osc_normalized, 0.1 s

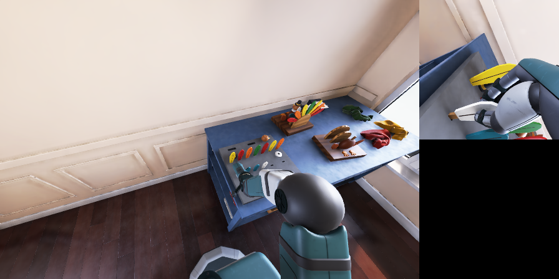R 265 547 96, 37 19 -91, -4 98 19, 2, tips 15 36 124, 21 53 125, 4 53 125. Base. Head 70 50. Camera -34 246 855, 22 60 -77, 94 -34 0

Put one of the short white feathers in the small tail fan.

[0.022, 0.004, 0.087, -0.003, -0.007, -0.001, 1.00, 0.000, 0.000, 0.000, 0.000, 0.000, 0.000, 0.000, 0.000, 0.000, 0.000, 0.000, 0.000, 0.000, 0.000]
